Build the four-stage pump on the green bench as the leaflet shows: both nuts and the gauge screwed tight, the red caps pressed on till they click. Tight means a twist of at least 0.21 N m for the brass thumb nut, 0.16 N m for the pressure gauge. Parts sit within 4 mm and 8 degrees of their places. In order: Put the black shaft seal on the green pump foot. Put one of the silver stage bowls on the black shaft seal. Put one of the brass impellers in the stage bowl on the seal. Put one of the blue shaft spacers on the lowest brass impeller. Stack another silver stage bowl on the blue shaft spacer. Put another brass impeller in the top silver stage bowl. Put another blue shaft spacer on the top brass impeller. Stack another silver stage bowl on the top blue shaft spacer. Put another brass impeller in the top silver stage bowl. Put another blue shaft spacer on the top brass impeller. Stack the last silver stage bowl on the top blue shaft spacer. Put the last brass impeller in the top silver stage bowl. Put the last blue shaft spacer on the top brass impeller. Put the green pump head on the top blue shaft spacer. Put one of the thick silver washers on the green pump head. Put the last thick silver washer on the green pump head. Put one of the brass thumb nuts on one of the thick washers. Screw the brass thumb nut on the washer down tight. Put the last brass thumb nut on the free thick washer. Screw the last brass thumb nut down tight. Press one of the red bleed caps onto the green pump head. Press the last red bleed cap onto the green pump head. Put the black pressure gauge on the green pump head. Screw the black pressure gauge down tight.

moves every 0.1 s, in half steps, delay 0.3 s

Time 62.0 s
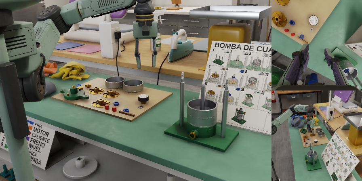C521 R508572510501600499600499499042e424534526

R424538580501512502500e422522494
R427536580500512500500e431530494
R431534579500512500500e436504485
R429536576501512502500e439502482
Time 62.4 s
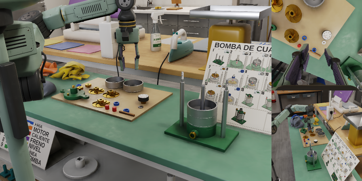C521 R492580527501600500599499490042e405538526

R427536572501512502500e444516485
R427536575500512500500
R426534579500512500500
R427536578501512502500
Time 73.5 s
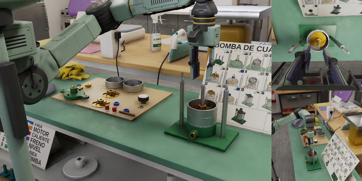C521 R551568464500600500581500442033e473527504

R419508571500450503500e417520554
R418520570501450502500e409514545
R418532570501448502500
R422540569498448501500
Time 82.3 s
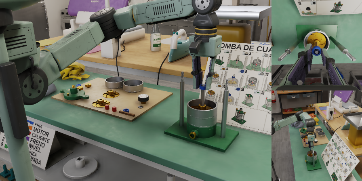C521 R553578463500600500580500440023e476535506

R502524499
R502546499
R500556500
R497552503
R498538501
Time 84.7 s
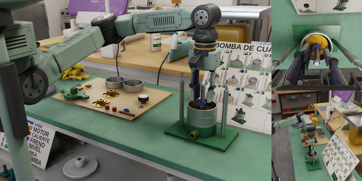C521 R553586463500600500580500440035e476539508

R467444550500492500540
R450482576501488502540e438488541
R443502593501484502540e424496550
R445506591500486500540
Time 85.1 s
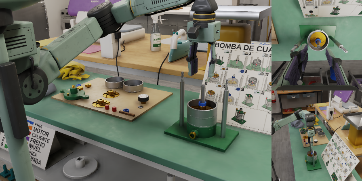C521 R551565465501600500581499442051e474530505

R443508590498486501532
R442510588500486503500
R442518588501486502500
R443526587500486500500
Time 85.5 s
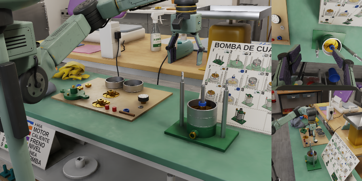C521 R540563483501600500586499450087e459529514

R442532586500484500500
R442534583501484502500
R447534579501486502500
R448532583500486503500
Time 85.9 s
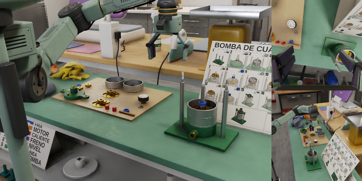C521 R529566499501600500591499458110e443532522

R448532589498486501500
R447532592500486500500
R443534593501486502500e439514506
R442532588501486502500e441490496
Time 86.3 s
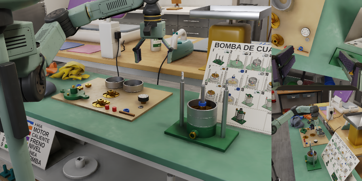C521 R516574519500600500595500469110e429537527

R441532587502486499500e442490495
R441530584502486499500
R444534584500484500500
R443538587501484502500
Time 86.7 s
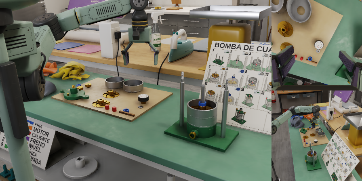C521 R503581539500600500598500479110e416540528

R443538590501486502500
R443534590501486502500
R445530589502486499500
R448530583502486499500
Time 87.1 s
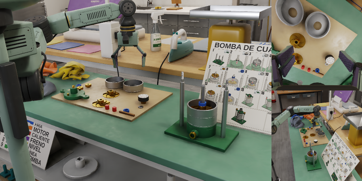C521 R491589557500600500600500490110e407543528

R454532575501486502500
R463536561501488502500
R479540537
R493540517
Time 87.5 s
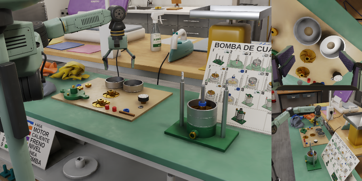C521 R480595574501600499600499499110e403547529

R501526504
hold
hold
hold
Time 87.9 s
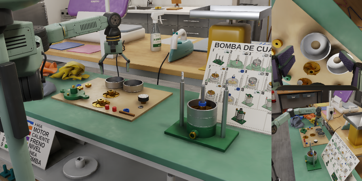C521 R473604585500600499600500506110e403552529

R496514498
R492530497
R493538498
R499536498
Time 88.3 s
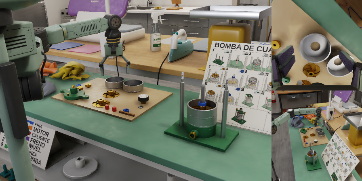C521 R474605585500600500600500506110e403552529

R499528498
R499518498
R500508500
hold
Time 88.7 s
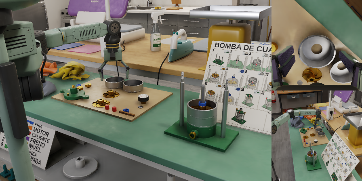C521 R472612585500600500600500506110e401555530

hold
R500500500500500500474
hold
hold
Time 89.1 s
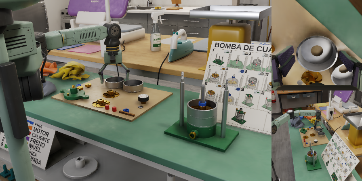C521 R472615585500600500600500506110e401557530

hold
hold
hold
hold
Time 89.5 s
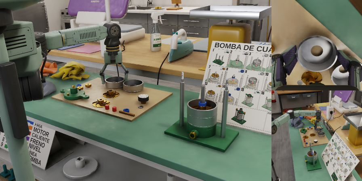C521 R472615585500600500600500506095e401557530

hold
hold
hold
R499478498
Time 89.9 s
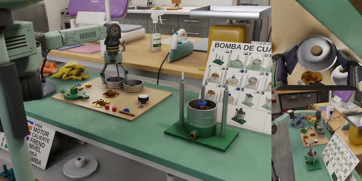C521 R472615585500600500600500506095e401557530

R499456498
R500442500
R502446499
R502466499
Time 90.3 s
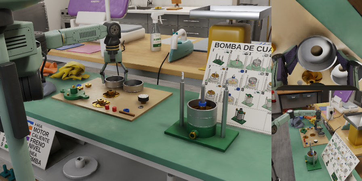C521 R472612584500600500600500506095e401556529

R500488500
hold
hold
hold
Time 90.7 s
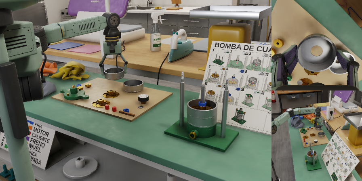C521 R472603584500600500600500506095e401551529

hold
R506474492
R516450478
R530442450500498500500
R544454426500496500500
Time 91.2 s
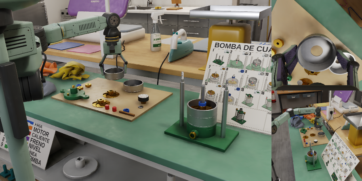C521 R472603584500600500600500506095e401551529

R551464415500496500500
R558464412500496500500
R561466412
R562466410497496500500
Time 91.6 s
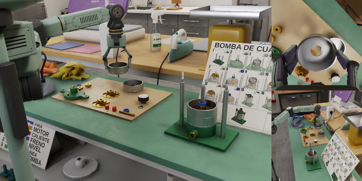C521 R480592572500600501600500508095e402545528

R562464410
R561460412499496498500
R560460410500496500500
R561460412500496500500
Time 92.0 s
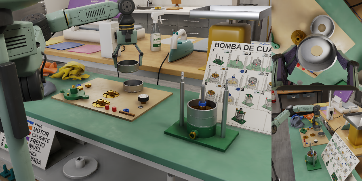C521 R493585553500600500599500511095e407540527

R564460412
R564460412499498498500
R561462412499496498500
R558462412500496500500
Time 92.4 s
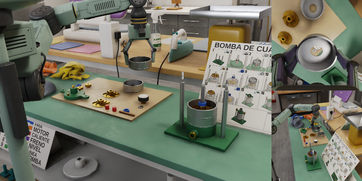C521 R506577534500600501599500514095e416534526

R555460414500496500500
R555458414
R555460409499498498500
R559466403499496498500e574488472
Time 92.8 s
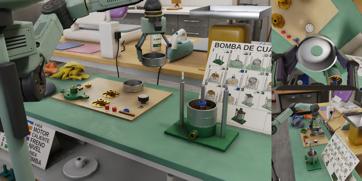C521 R519569516500600501599500516095e429528523

R560474407500496500500e581502474
R561484412500496500500e581502468
R562492413e575494461
R561496409499496498500
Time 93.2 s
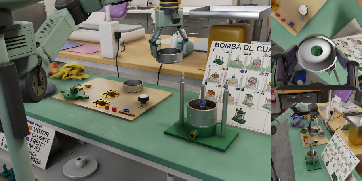C521 R531561496500600500598500519095e444523517

R563500405
R561508412502496499500
R549532428
R528560454
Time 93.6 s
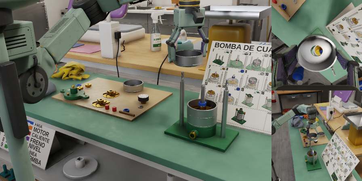C521 R545559477499600500598501522095e462522509

R510582478499500498500
R500588497
R498578504
R498564504
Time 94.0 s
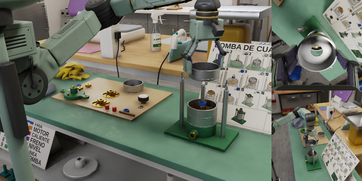C521 R554568463500600501597500523095e474524501

R501534502
R500510500
hold
hold
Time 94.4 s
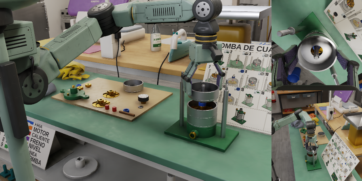C521 R553583463500600501597500523095e474531505

R500512500
R499524498
R497526500
R498518501
R498514501
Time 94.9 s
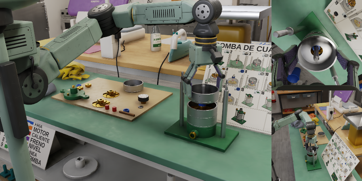C521 R553585463500600500597500523095e474532506

R500514500
hold
hold
R500506500500500500514
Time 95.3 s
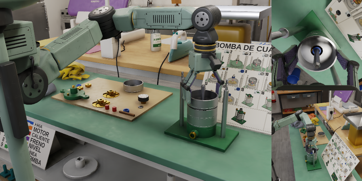C521 R553589463500600501597500523095e474534507

R500506500500500500511
hold
R500500500
hold
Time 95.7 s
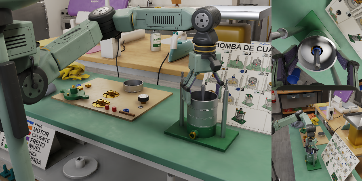C521 R553590463500600500597500523096e474535507

hold
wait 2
R500472500
R500442497
R502416496
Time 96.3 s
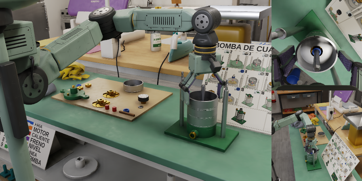C521 R553591463500600501597500523106e474535507

R499404498500500500460
R493400504500502500460
R484414512500504500460
R460446533500516500460
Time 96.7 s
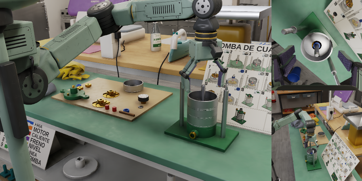C521 R553581463500600500597500523106e474531505

R434478552500528500460
R418496564500534500460
R416502565498534501466
R415510564500534503500
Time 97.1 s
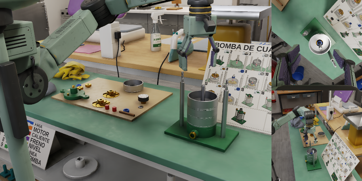C521 R547563467501600500599499515081e470523504

R414520562500534503500
R412528564500536503500
R415534561500536503500
R417540563501536502500
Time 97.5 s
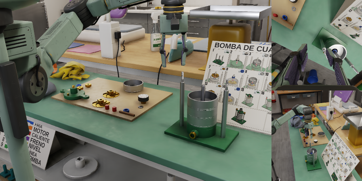C521 R529563481501600500599499490045e452526516

R420542560501534502500e402526525
R420542560498534501500e397514513
R420540557500534503500e395506505
R421544559500534503500e397512500
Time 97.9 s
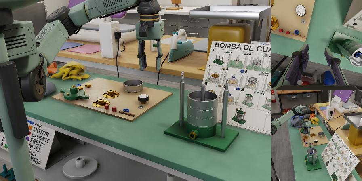C521 R511571494501600500593499464043e433535526

R423548557500534500500e404524497
R424546559500534500500e406520490
R424544562501534502500e409518484
R421544559501534502500e413530483
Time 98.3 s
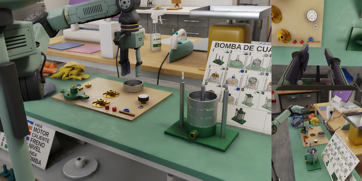C521 R494580506500600500582500442043e411538527

R418546556498534501500e411522474
R420544557500534500500e414518469
R423542557501532502500
R439542546501528502500
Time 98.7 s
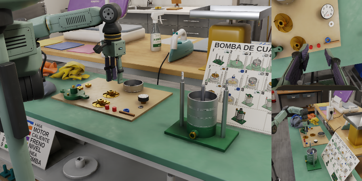C521 R478590519501600500565500424043e391544525

R457544533501520502500
R478546517501510502500
R494544505
R500528500
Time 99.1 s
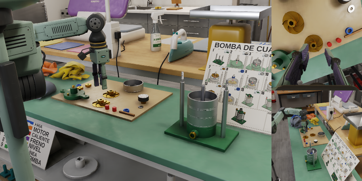C521 R463599529501600500546499411043e375550519

R502510499500500500500
hold
hold
R500518500
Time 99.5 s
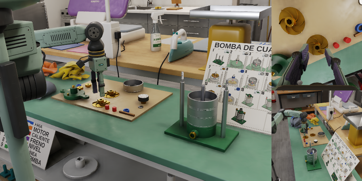C521 R461607531500600500544500410043e372555518

R500538500
R500540500
R497528500
R499514498
R500506500
